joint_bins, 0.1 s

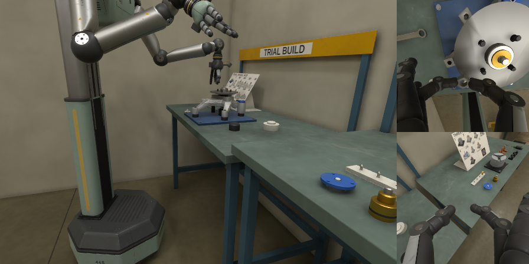R joints 8 29 -11 123 37 -77 97, 611 -397 1193, 76 -36 -54, -43 -90 0, 25, tips 0 -22 145, 23 100 131, 0 21 147, -23 102 129. L joints 23 6 3 84 13 -108 84, 585 312 989, 0 0 -100, 20 -98 0, 15, tips 0 18 128, 23 -83 143, 0 -15 130, -23 -82 143. Torso joints 932. Base. Camera 559 -1164 1088, -6 96 -28, 100 6 1

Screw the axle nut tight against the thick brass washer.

128 128 128 128 128 128 128 51 128 128 128 128 128 128 128 128 128 128 128 128 132 126 123 125 128 128 130 1 128 128 128 128 128 128 128 128 128 128 128 128 128 128 128 128
